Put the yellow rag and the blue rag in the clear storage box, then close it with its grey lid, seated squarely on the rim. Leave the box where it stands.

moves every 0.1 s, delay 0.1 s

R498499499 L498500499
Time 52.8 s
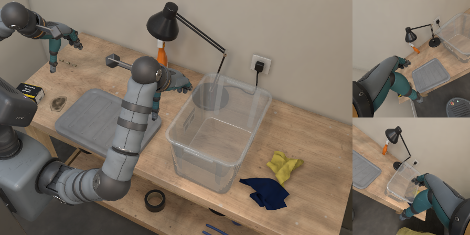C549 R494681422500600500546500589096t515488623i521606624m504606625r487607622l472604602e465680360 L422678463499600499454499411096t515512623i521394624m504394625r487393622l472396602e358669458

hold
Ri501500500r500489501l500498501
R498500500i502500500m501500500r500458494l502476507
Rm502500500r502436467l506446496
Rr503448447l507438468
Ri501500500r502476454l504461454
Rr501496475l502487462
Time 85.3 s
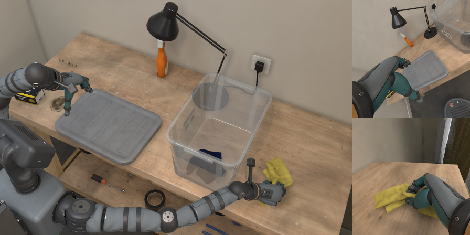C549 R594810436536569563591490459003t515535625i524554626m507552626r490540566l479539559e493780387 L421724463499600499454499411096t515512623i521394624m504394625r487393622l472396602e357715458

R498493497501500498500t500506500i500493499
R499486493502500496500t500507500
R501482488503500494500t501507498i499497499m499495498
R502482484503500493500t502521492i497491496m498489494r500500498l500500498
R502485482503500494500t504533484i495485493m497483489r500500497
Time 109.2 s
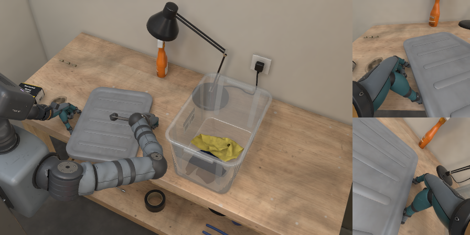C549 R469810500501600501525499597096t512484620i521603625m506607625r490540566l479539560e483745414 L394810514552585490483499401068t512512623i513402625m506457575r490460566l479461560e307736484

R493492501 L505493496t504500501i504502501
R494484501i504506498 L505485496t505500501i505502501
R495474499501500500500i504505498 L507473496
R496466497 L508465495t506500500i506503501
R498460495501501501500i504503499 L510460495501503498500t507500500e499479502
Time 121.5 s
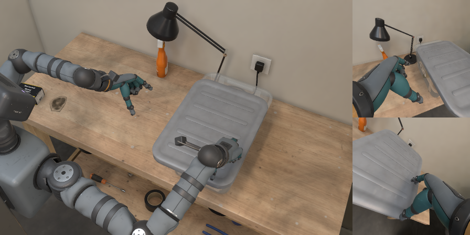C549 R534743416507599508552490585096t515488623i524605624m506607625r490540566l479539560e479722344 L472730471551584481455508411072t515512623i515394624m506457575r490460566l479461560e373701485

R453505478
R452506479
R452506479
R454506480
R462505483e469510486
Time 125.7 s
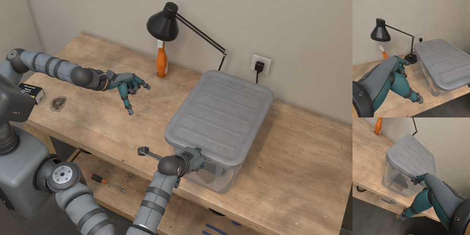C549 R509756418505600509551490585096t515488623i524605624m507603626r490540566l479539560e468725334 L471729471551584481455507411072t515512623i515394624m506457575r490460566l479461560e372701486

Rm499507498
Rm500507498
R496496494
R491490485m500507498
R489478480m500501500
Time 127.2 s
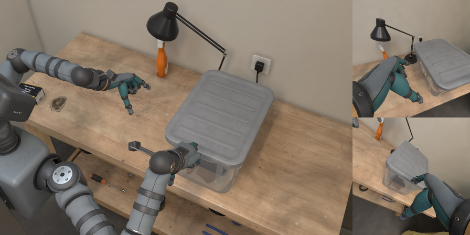C549 R505738409504600509551490585096t515488623i524605624m506607625r490540566l479539560e466725332 L471729471551584481455507411072t515512623i515394624m506457575r490460566l479461560e372701486

R498500500
hold
hold
hold
hold
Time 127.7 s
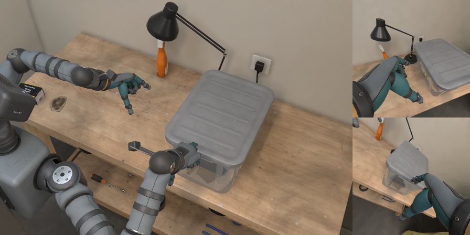C549 R505739409504600509551490585096t515488623i524605624m506607625r490540566l479539560e466725332 L471729471551584481455507411072t515512623i515394624m506457575r490460566l479461560e372701486

done
